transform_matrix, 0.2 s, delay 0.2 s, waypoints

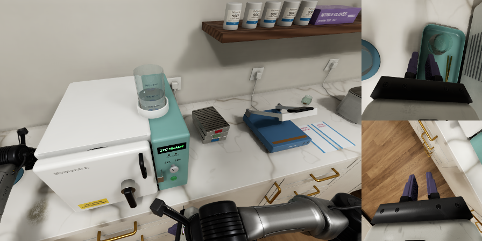R 361 3 159, 12 50 -86, 97 -24 0, 22. L 709 545 69, 61 12 -79, 19 -98 0, 20. Base. Camera 244 -5 646, 76 -4 -65, -6 -100 0
right matrix: 0.209 0.970 0.121 0.361 0.833 -0.242 0.497 0.003 0.512 -0.003 -0.859 0.159; gripper: 0.022
left matrix: 0.771 0.191 0.607 0.709 0.152 -0.982 0.115 0.545 0.618 0.003 -0.786 0.069; gripper: 0.020
base: 0.000 0.000 0.000

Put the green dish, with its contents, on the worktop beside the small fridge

right matrix: 0.206 0.971 0.120 0.362 0.834 -0.238 0.498 0.002 0.512 -0.003 -0.859 0.159
left matrix: 0.773 0.155 0.615 0.714 0.124 -0.988 0.093 0.547 0.622 0.004 -0.783 0.044
